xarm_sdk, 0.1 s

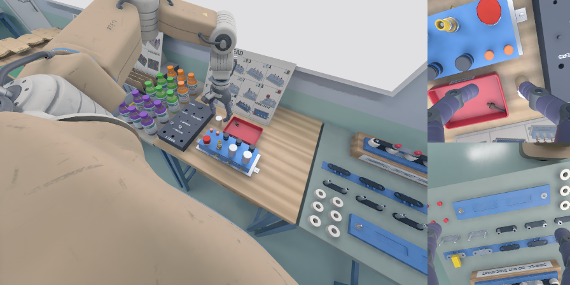R 452 -432 275, 0 0 -100, 0 100 0, 126, tips 0 -74 146, 0 74 147. L 418 355 108, -1 0 -100, 0 100 0, 46, tips 0 32 146, 0 -31 147. Base. Head 44 55. Camera 69 50 573, 41 40 -82, 70 -72 0
right.set_servo_cartesian([451.9, -432.1, 275.2, -180.0, -0.1, 180.0])
right.set_gripper_position(850)
right.move_thumb(0.0, -74.4, 146.1)
right.move_index(0.0, 73.6, 146.7)
left.set_servo_cartesian([417.8, 355.5, 108.0, -179.9, -0.3, 179.9])
left.set_gripper_position(309)
left.move_thumb(0.0, 31.6, 146.2)
left.move_index(0.0, -30.8, 146.6)
base.move(0.0, 0.0, 0.0)
head.move(44.1, 55.1)

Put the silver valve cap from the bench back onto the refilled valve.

right.set_servo_cartesian([451.8, -432.3, 275.0, -180.0, -0.1, 180.0])
left.set_servo_cartesian([431.8, 369.2, 106.4, -180.2, 0.0, 189.8])
left.set_gripper_position(311)
left.move_thumb(0.0, 31.8, 146.1)
left.move_index(0.0, -30.9, 146.5)
